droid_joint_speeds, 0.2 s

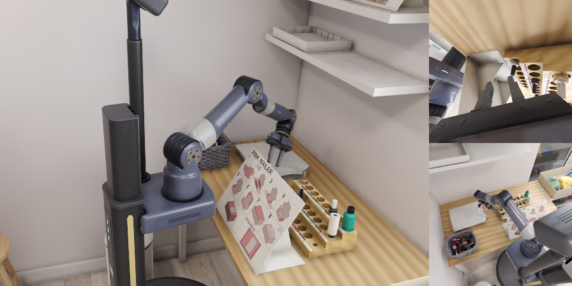R joints -16 68 51 -18 105 119, 520 68 156, -56 -47 -68, 83 -32 -46, 34. Torso joints 534. Base. Camera -482 -1271 1034, 42 80 -44, 89 -45 4

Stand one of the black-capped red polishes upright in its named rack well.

[-0.11, 0.00, -0.08, 0.05, 0.04, -0.62, 0.69, 0.000, 0.000, 0.000, 0.00]
